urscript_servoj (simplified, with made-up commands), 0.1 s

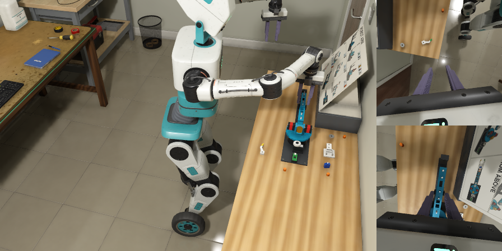R joints 99 8 -94 63 -80 91 -25, 545 -29 981, 0 1 -100, 98 -17 0, 35. L joints 123 74 -103 101 -77 107 -52, 401 419 1064, 0 0 -100, -98 -17 0, 44. Torso joints 356. Base. Camera 218 -1494 2110, -12 74 -67, 99 13 -4
right: servoj([1.7298, 0.1421, -1.6417, 1.1006, -1.4028, 1.5902, -0.4404])
right: rq_move(185)
left: servoj([2.1474, 1.2972, -1.7995, 1.7639, -1.3516, 1.8596, -0.9147])
left: rq_move(168)
set_torso([0.356])
set_base([0.000, 0.000, 0.0000])

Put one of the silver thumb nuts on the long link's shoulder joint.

right: servoj([1.7636, 0.2076, -1.6255, 1.1714, -1.3855, 1.6217, -0.4305])
left: servoj([2.1477, 1.2969, -1.7992, 1.7647, -1.3513, 1.8599, -0.9134])
set_base([0.000, 0.000, -0.0002])
